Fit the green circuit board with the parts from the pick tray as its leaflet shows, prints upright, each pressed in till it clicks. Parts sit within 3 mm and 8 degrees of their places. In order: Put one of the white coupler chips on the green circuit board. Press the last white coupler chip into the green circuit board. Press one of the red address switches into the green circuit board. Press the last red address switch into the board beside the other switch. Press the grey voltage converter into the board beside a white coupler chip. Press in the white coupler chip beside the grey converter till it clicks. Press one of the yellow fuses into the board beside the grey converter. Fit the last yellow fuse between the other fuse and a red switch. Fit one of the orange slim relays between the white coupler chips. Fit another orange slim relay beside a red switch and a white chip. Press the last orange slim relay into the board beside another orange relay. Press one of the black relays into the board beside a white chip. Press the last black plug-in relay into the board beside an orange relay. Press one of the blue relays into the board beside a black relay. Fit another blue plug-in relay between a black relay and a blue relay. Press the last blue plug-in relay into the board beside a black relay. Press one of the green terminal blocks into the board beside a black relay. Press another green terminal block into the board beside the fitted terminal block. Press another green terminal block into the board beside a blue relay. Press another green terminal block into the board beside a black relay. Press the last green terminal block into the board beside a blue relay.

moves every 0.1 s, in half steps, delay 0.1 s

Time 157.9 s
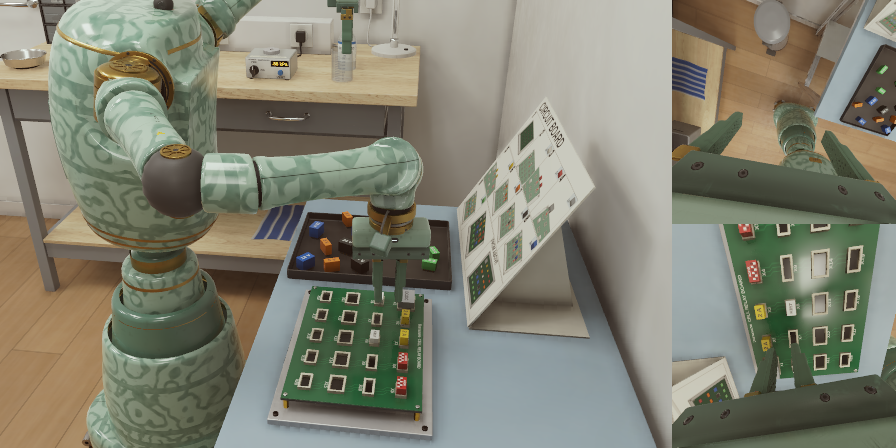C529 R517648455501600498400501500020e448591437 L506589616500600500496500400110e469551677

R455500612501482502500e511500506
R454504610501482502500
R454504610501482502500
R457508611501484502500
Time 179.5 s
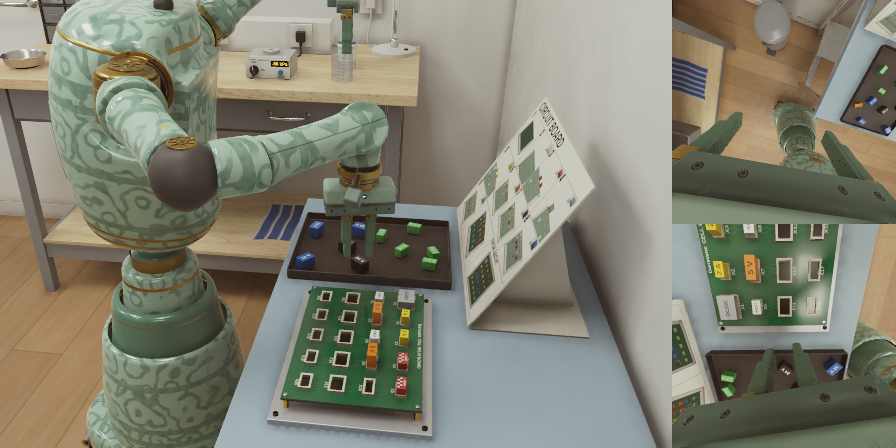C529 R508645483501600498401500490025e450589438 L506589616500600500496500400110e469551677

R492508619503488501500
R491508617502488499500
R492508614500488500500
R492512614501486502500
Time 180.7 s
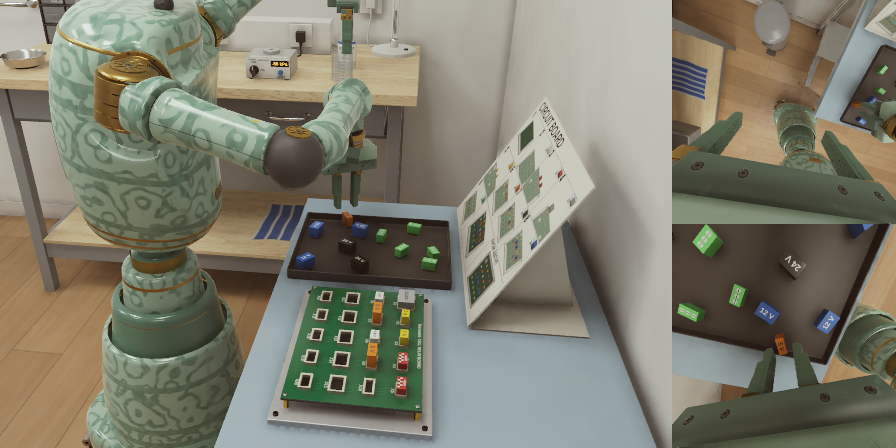C529 R504655543500600499406500465025e483598475 L506589616500600500496500400110e469551677

hold
hold
hold
R503500496
R506504495
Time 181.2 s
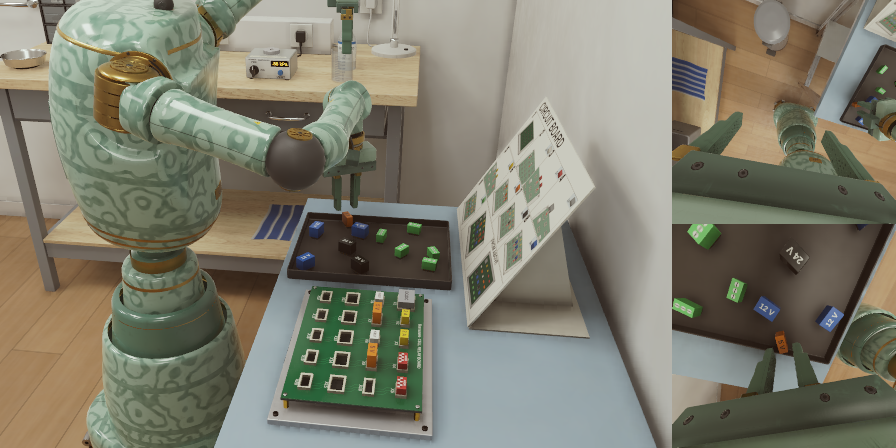C529 R504656544500600499406500465025e483600476 L506589616500600500496500400110e469551677

R505510496
R501514497
R498518501
R498518501
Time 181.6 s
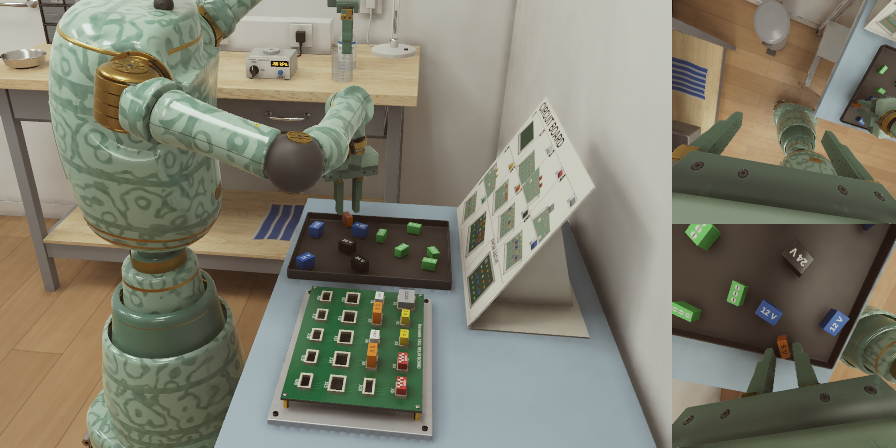C529 R505658543500600499406500465025e483601476 L506589616500600500496500400110e469551677

R500514500
R499510498
hold
R498500501500502500475
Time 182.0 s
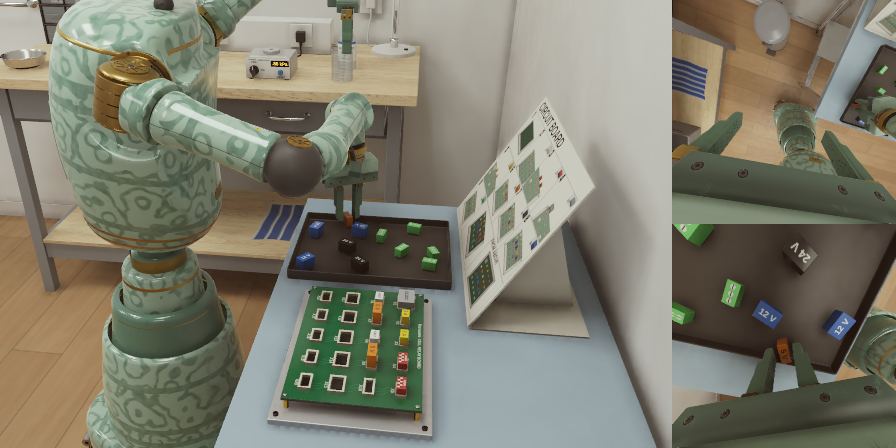C529 R505661543500600499406500465025e482602476 L506589616500600500496500400110e469551677

hold
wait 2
R499496498
R499474498
R499450498500498500500
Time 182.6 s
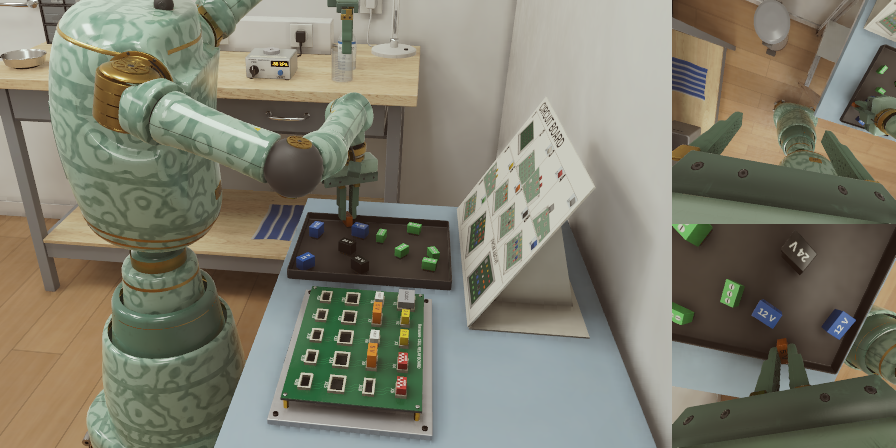C529 R505661543500600499406500466012e482603476 L506589616500600500496500400110e469551677

R498428492498488501500
R500418476498476501500
R501424440500458500500
R502440406501442502500
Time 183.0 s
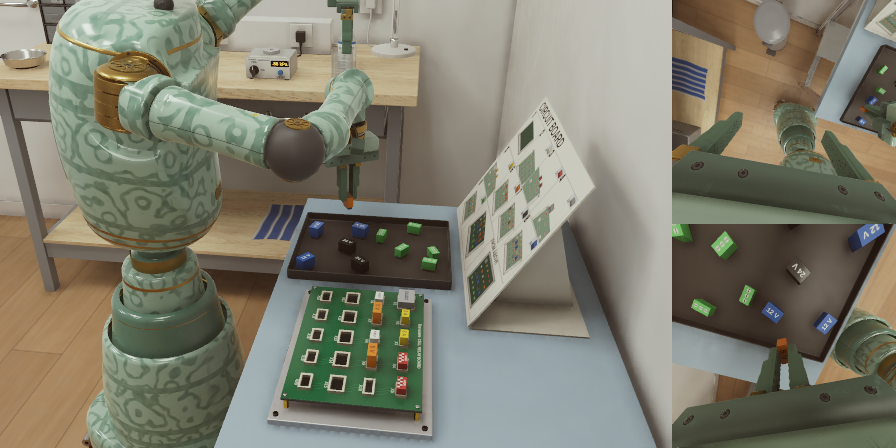C529 R505647541500600499409500458012e483593473 L506589616500600500496500400110e469551677

R505456387501434502500
R504470381499434503500
R505478378498432501500
R505484378500432500500
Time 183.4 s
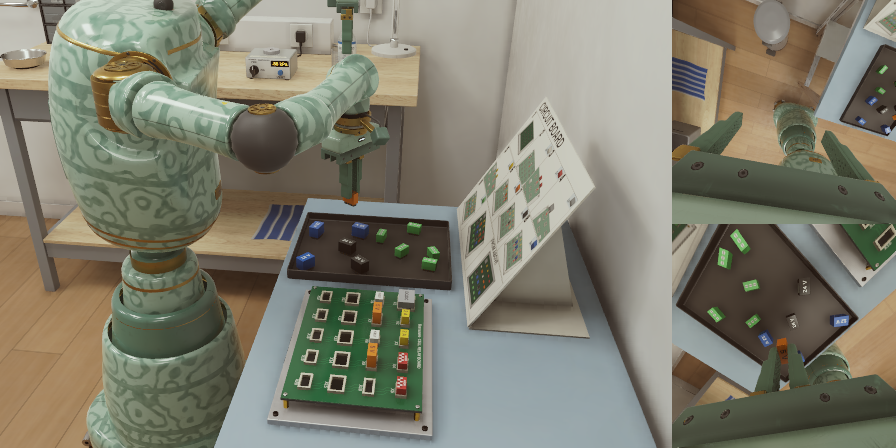C529 R506637519500600499437500422012e472583456 L506589616500600500496500400110e469551677

R504488377500434500500
R506490376498434501500
R506494376498434501500
R505496378498434501500
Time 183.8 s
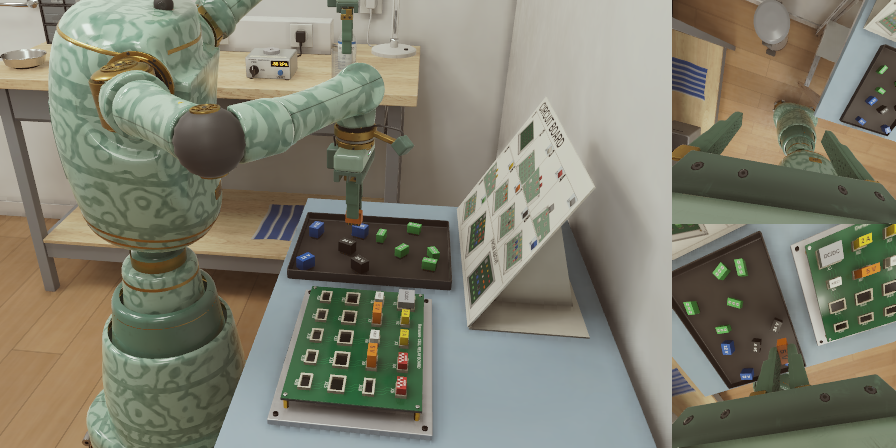C529 R507634493500600499482499402012e456579442 L506589616500600500496500400110e469551677

R504498377500432500500
R506500376500432500500
R506504376498432501500
R504508377497434499500
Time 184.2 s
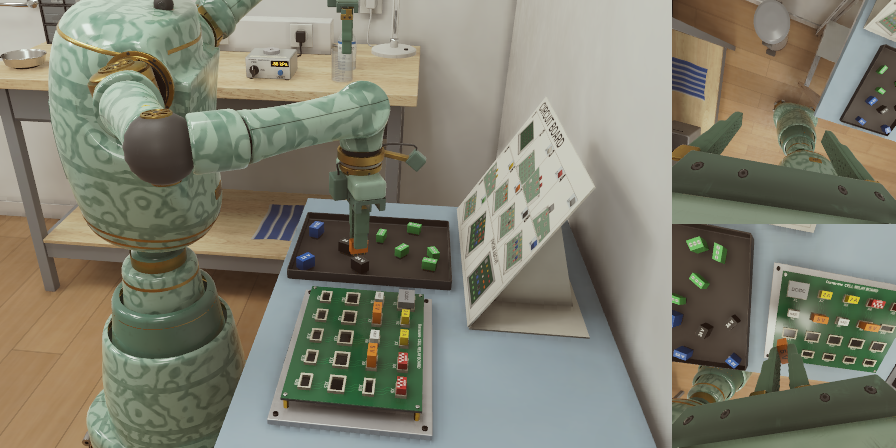C529 R508634466500600500532500405012e443579435 L506589616500600500496500400110e469551677

R505510378499434498500
R507512378499432498500
R507516378497432499500
R506522380497434499500
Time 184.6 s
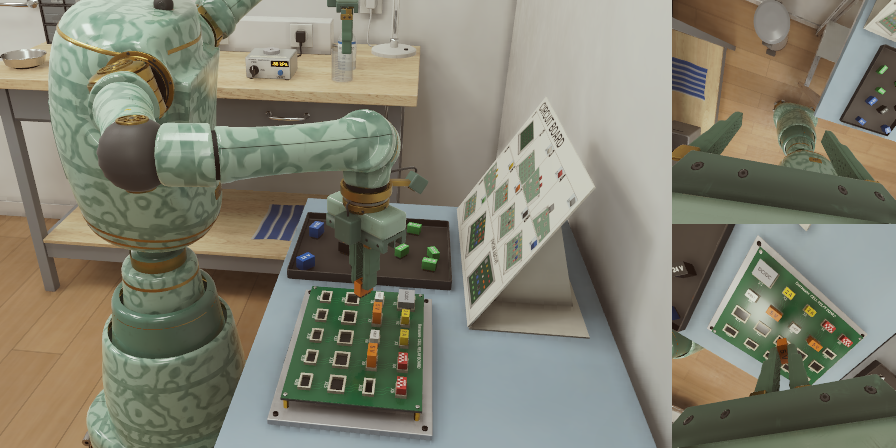C529 R509636440501600500573500432012e437580433 L506589616500600500496500400110e469551677

R505528394497434499500
R504532414497436499500e520500506
R502538444496452500500
R502542471497472499500
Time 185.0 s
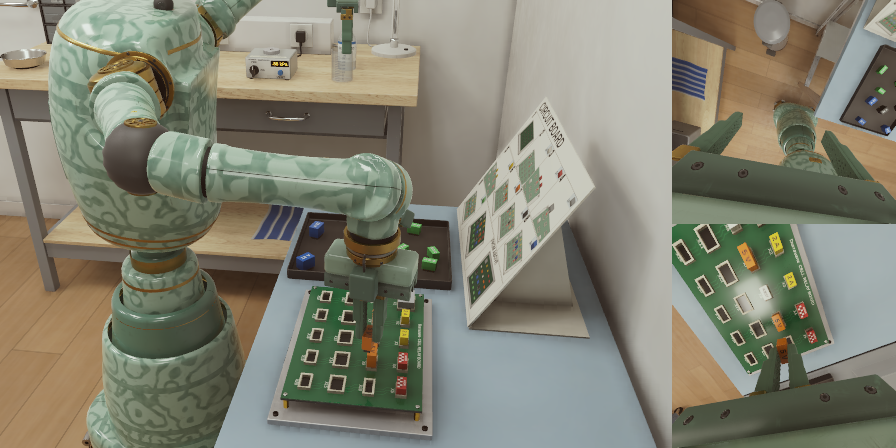C529 R509642418500600500597500474012e439580434 L506589615500600500496500400110e469551677

R501536488
R501524497500496500500
R500512500
hold
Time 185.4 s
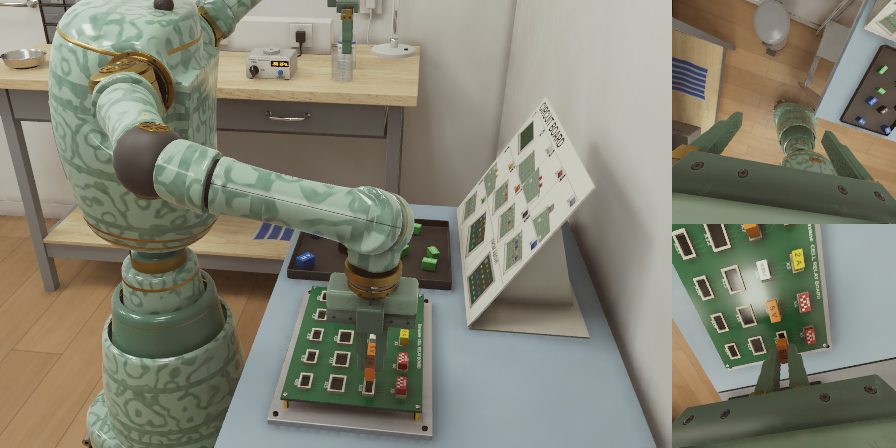C529 R509650414500600499599500487012e441582434 L506589616500600500496500400110e469551677

hold
hold
R498506505
R497514508497500499500
R497516504
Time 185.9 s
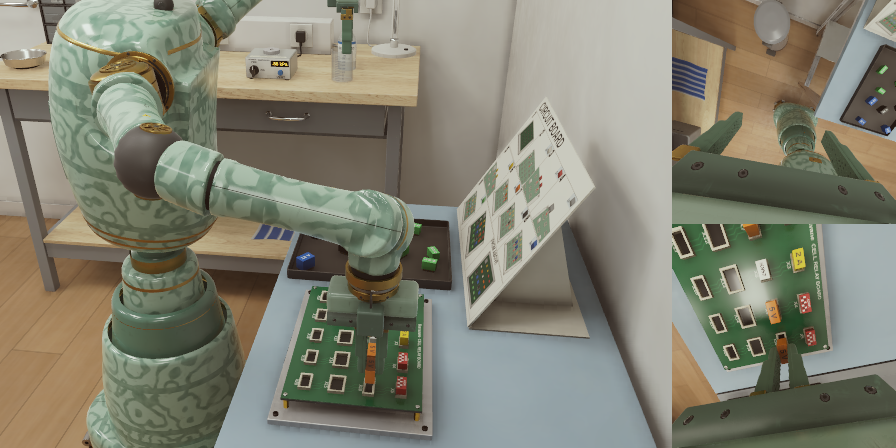C529 R509651414500600499599500487012e441583434 L506589616500600500496500400110e469551677

R498510496500500500500
R500506496
R499506498
R498504501
